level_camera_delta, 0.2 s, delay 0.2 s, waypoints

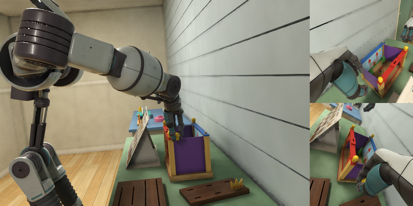R 61 257 1009, 0 100 0, 38 0 92, 4, tips 22 44 153, 30 63 153, 6 74 155. L 40 150 1443, -12 96 -27, -91 0 41, 38, tips 21 -29 153, 30 -87 154, 6 -87 155. Base. Camera 1252, -1 11 99, 100 9 0

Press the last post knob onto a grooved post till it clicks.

R562477517501499499496t499504499i500501501m500496498 L500499500500500500501t500500500i500500500m500500500 B500500500
